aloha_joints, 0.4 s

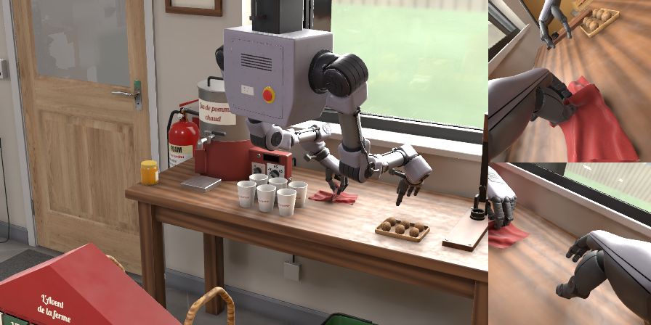R joints 20 -9 67 32 -52 -35, 582 -67 866, 4 35 -94, 87 45 20, 58, tips 15 10 125, 24 83 125, 5 83 125, -14 83 121, -36 84 109. L joints 23 3 63 40 -72 -75, 538 191 832, 3 -3 -100, -40 91 -4, 0, tips 15 -44 122, 21 -57 125, 5 -53 124, -12 -42 56, -28 -40 51. Torso joints 597. Base. Camera -1570 -1486 1850, 66 68 -32, 72 -70 -1
[0.404, 0.050, 1.091, 0.700, -1.254, -1.316, 0.00, 0.015, -0.044, 0.122, 0.021, -0.057, 0.125, 0.005, -0.053, 0.124, -0.012, -0.042, 0.056, -0.028, -0.040, 0.051, 0.345, -0.157, 1.170, 0.562, -0.902, -0.616, 0.60, 0.015, 0.010, 0.125, 0.024, 0.083, 0.125, 0.005, 0.083, 0.125, -0.014, 0.083, 0.121, -0.036, 0.084, 0.109, 0.597, 0.000, 0.000, 0.000]

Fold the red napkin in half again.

[0.433, 0.005, 1.227, 0.658, -1.372, -1.195, 0.00, 0.020, -0.074, 0.106, 0.020, -0.038, 0.117, 0.005, -0.038, 0.116, -0.012, -0.042, 0.056, -0.027, -0.040, 0.051, 0.346, -0.156, 1.170, 0.562, -0.902, -0.616, 0.60, 0.015, 0.011, 0.125, 0.024, 0.083, 0.125, 0.005, 0.083, 0.125, -0.014, 0.083, 0.121, -0.036, 0.084, 0.109, 0.597, 0.000, 0.000, 0.000]
